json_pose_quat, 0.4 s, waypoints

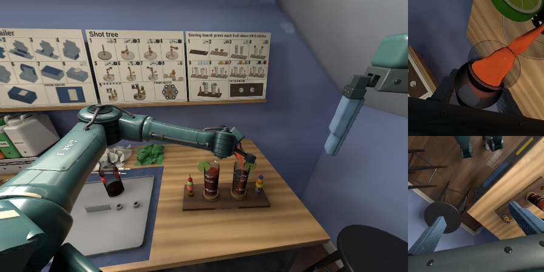R 338 -101 406, 0 0 -100, 0 100 0, 110. L 622 165 198, 87 10 -49, -46 53 -71, 58. Base. Head 26 29. Camera 112 40 511, 79 38 -48, 43 -90 0
{"right": {"position": [0.338, -0.101, 0.406], "rotation": [0.000, 0.000, -1.000, -0.001], "gripper": 0.110}, "left": {"position": [0.622, 0.165, 0.198], "rotation": [0.463, -0.438, 0.744, -0.203], "gripper": 0.058}, "base": [0.000, 0.000, 0.000], "head": [0.450, 0.499]}

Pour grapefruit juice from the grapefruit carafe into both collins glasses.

{"right": {"position": [0.337, -0.101, 0.406]}, "left": {"position": [0.621, 0.165, 0.198], "rotation": [0.460, -0.439, 0.744, -0.203], "gripper": 0.046}}
